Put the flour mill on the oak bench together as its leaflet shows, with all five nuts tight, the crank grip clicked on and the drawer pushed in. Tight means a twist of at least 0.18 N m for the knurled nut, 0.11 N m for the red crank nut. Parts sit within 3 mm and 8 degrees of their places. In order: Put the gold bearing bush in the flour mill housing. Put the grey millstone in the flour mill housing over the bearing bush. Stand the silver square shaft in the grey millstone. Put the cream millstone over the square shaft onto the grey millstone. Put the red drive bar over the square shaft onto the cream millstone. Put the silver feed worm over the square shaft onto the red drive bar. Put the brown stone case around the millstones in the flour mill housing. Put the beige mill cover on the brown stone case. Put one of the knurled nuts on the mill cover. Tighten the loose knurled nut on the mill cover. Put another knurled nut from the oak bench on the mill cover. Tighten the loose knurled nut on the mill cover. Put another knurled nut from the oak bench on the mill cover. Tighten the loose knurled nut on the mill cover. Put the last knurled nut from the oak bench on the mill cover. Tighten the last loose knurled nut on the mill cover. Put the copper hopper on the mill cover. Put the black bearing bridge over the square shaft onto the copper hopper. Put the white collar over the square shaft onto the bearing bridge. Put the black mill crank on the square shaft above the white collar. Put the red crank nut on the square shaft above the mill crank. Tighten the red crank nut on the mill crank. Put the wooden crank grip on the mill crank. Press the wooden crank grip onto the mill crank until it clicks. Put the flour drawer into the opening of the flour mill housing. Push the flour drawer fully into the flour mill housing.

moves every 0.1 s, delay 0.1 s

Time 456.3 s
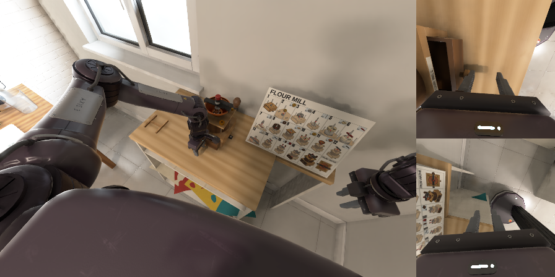C556 R608628280500600500483500401026e630542212 L491671350500600499450499414049e434558331 E520556

L507499513
L504499509
L503499506
L502500503
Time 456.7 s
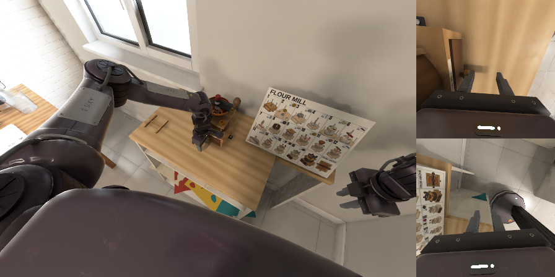C556 R608628280500600500483500401026e630542212 L494671356500600499450499414050e439558332 E520556

hold
hold
hold
hold
hold
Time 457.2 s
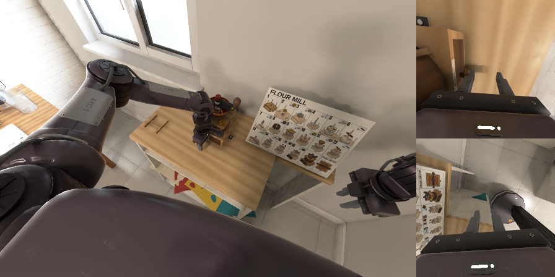C556 R608628280500600500483500401026e630542212 L495671357500600499450499414049e440558332 E520556

L497499496
L493497491
L489490489
L485481491500500500530
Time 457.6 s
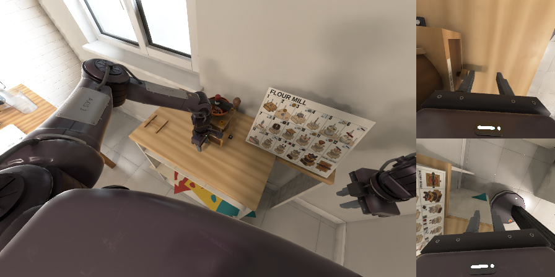C556 R608628280500600500483500401026e630542212 L493670355500600499450499414050e438558332 E520556

L477473495
L470467499
L467466501e470477490
L466467502
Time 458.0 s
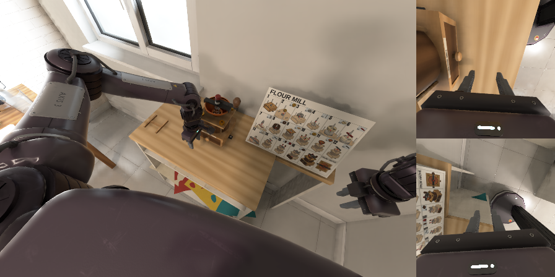C556 R608628280500600500483500401026e630542212 L483658353500600499450500414052e426551330 E520556

L467469501
L470474501
L474484501
L478494501
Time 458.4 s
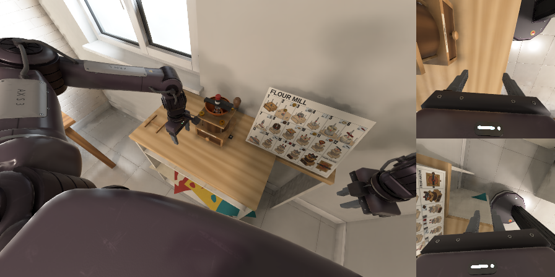C556 R608628280500600500483500401026e630542212 L468645355500600499450499414080e410543322 E520556

L487502500
L495506500
hold
hold
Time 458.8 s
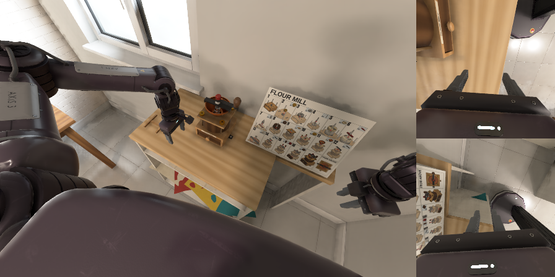C556 R608628280500600500483500401026e630542212 L465646355500600499450499414080e408543321 E520556

hold
hold
hold
L499500499
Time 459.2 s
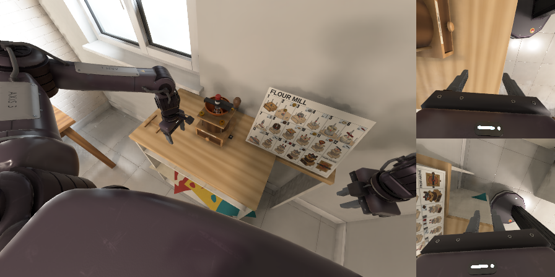C556 R608628280500600500483500401026e630542212 L465646355500600499450499414080e408543321 E520556

hold
hold
hold
hold
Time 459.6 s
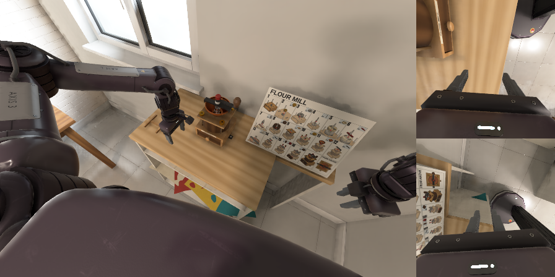C556 R608628280500600500483500401026e630542212 L465646355500600499450499414080e408543321 E520556

hold
hold
